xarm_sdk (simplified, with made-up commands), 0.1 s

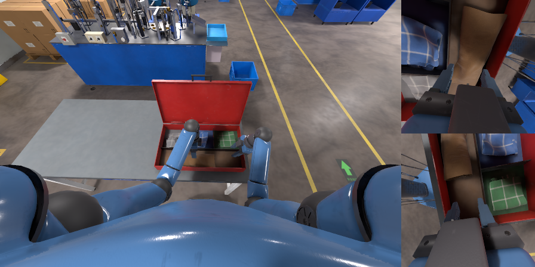R 433 -200 936, 4 42 -91, 100 -3 3, 45. L 448 38 901, -15 -2 -99, -99 3 15, 66. Base. Head 0 58. Camera 99 0 1671, 53 0 -85, 0 -100 0
right.set_servo_cartesian([432.7, -200.0, 936.5, 178.0, -24.7, 89.3])
right.set_gripper_position(407)
left.set_servo_cartesian([448.0, 37.6, 901.5, 171.5, -1.6, -91.6])
left.set_gripper_position(599)
base.move(0.0, 0.0, 0.0)
head.move(-0.1, 58.0)

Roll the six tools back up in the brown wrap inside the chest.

right.set_servo_cartesian([432.8, -199.9, 936.4, 178.0, -24.6, 89.3])
right.set_gripper_position(461)
left.set_servo_cartesian([444.8, 65.0, 911.5, 174.7, -4.3, -91.2])
left.set_gripper_position(644)
base.move(0.0, 0.1, 0.0)
